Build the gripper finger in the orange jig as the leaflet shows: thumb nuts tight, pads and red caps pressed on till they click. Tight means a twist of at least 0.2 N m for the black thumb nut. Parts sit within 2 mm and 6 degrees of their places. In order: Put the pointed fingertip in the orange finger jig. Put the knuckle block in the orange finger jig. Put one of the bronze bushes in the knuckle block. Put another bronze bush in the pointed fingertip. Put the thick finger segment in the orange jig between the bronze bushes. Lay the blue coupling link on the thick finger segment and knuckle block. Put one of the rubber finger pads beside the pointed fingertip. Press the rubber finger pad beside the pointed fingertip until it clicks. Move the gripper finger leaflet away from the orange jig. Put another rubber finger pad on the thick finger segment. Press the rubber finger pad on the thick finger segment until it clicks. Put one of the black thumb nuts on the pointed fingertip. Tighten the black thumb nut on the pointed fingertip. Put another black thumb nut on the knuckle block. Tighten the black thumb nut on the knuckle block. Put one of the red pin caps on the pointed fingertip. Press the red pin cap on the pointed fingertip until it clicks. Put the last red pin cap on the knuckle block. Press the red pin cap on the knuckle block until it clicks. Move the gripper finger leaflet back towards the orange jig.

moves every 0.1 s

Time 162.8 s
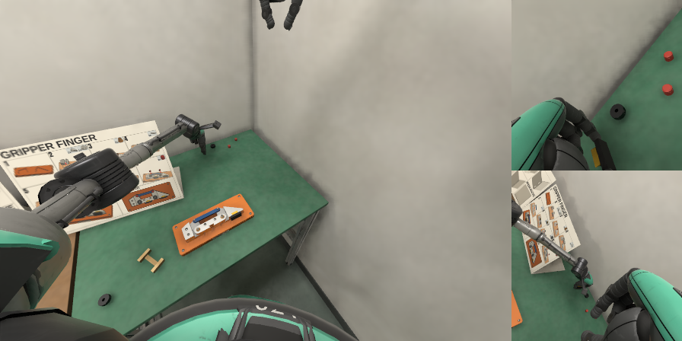C547 R513508354500600500409500542007t516531625i515563625m506543574r490541566l479539559e578502288 L441629413500600500520500402021t515479624i515429625m507456564r490459557l479459552e427562308

L501484498t501485497m500499499r499499499l500499499
L503478490500504500500t501486497i501515496
L506480476500509500500t501487498i501514497r499498499
L510488460500515500500t501488498i501513497
L513494449500518499500t501489498i502512497
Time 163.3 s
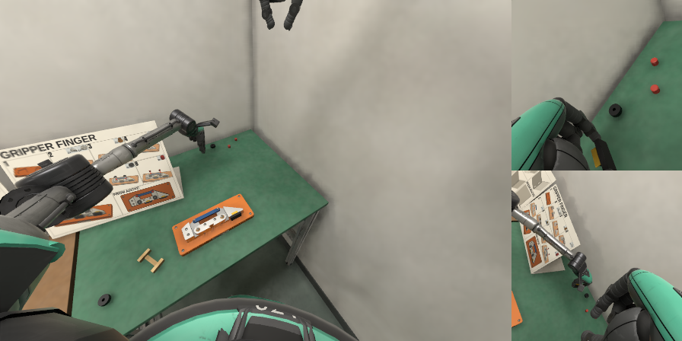C547 R513508354500600500409500542007t516531625i515563625m506543574r490541566l479539559e578502288 L443622407500600501513501401022t515479624i515429625m507455563r490457556l478458551e413562301

L514499444499519499500i502511498
L514501444499519499500t500489498i501510498
L513501452499517500500i501511498
L511501462499514500500
L509501472499511500500
